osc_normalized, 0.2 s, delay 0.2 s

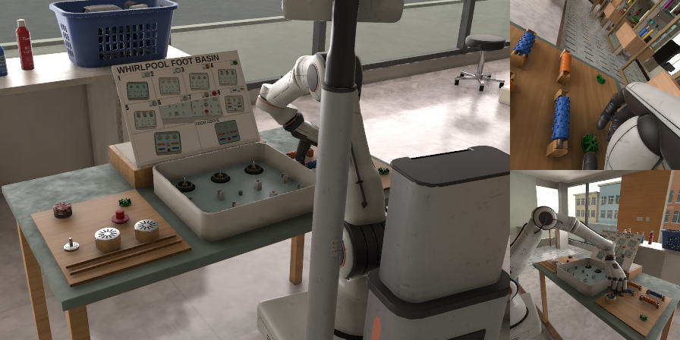R 594 -188 8, -9 -6 -99, -26 -96 8, 25, tips 24 34 155, 24 100 157, 9 62 106, -14 58 93, -31 56 85. Base. Camera -795 582 754, 84 -34 -42, -36 -93 2

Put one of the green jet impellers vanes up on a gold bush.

[-0.001, 0.001, -0.012, 0.000, 0.000, 0.000, 0.65, 0.000, 0.020, -0.002, -0.001, -0.008, -0.001, 0.000, 0.000, 0.000, 0.000, 0.000, 0.000, 0.000, 0.000, 0.000, 0.000, 0.000, 0.000]
